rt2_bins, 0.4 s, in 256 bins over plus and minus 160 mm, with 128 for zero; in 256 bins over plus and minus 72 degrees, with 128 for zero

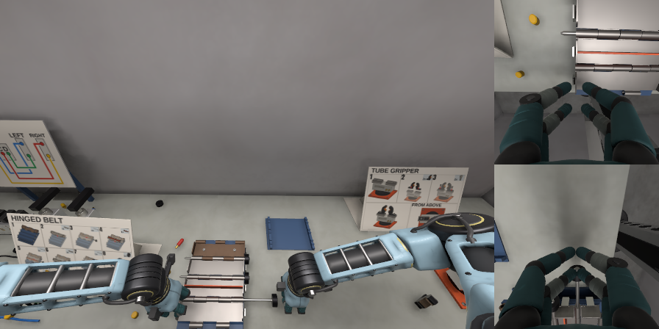R 256 -170 96, 0 0 -100, -98 18 0, 0, tips 19 -9 130, 19 7 130, -19 8 130, -19 -8 130. L 286 174 137, -3 0 -100, -17 -99 1, 14, tips 19 15 131, 19 -15 131, -19 -15 131, -19 15 131. Base. Camera 136 -14 770, 74 -12 -66, -16 -99 0

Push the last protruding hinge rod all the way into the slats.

0 127 133 109 128 128 128 244 128 128 128 128 128 128 128 128 128 128 128 128 128 128 128 128 128 128 223 128 128 128 128 128 128 128 128 128 128 128 128 128 128 128
